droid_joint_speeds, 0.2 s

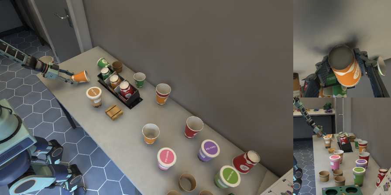R joints -76 63 -26 104 -57 32 -33, 479 268 32, 65 -39 -65, 51 86 0, 59. Torso joints 406. Base. Camera 175 -659 915, 49 40 -78, 69 -72 6

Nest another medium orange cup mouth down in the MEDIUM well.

[0.00, -0.04, 0.00, 0.02, 0.00, 0.01, -0.02, 0.58, 0.000, 0.000, 0.000, 0.00]
